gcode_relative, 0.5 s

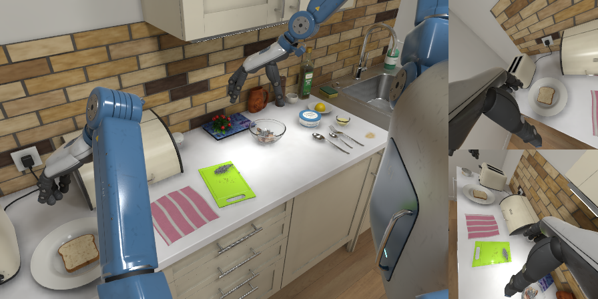R 457 -571 1261, 1 0 -100, 100 0 1, 136, tips 21 -16 175, 30 148 177, 6 149 178, -18 150 173, -40 147 146. L 801 -73 1230, 0 0 -100, -100 0 0, 136, tips 21 15 175, 30 -148 177, 6 -149 178, -18 -150 173, -40 -147 146. Camera 370 439 1765, 16 -80 -58, -98 -19 -2

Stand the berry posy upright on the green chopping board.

T1 G91 G1 X50.6 Y-24.8 Z-3.8 A1.6 B-7.3 C-2.9 S136.3
T2 G91 G1 X0.2 Y0.1 Z-0.3
